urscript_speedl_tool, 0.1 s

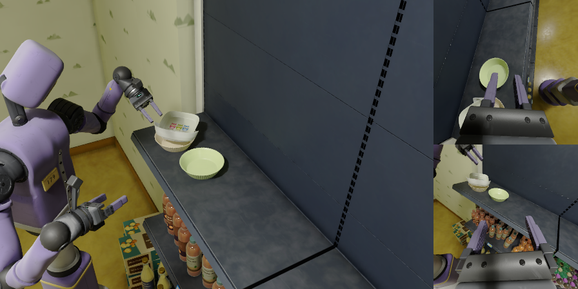R -263 736 757, 51 17 84, 83 -34 -44, 68. L -201 733 1153, 63 58 -52, -77 40 -50, 27. Camera 980, 1 59 81, 100 -1 0

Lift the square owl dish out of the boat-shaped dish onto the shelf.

speedl(in_tool([0.000, 0.000, 0.000, 0.00, 0.00, 0.00]), a=5) # right
rq_move(0) # right
speedl(in_tool([-0.148, 0.002, -0.018, -0.05, -0.42, 0.54]), a=5) # left
rq_move(142) # left
